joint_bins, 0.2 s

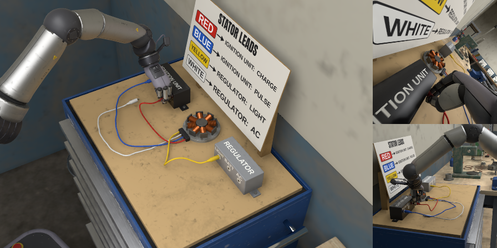R joints 131 2 2 79 -43 -67 129, 545 -258 40, 5 0 -100, -26 -97 -1, 5, tips 11 30 104, 14 47 105, 1 47 104, -9 36 47. Torso joints 813. Base. Camera -227 -1091 1067, 51 49 -71, 69 -72 0

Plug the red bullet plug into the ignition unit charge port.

127 128 128 126 128 128 127 0 128 128 128 128 128 128 128 128 128 128 128 128 128 128 128 128
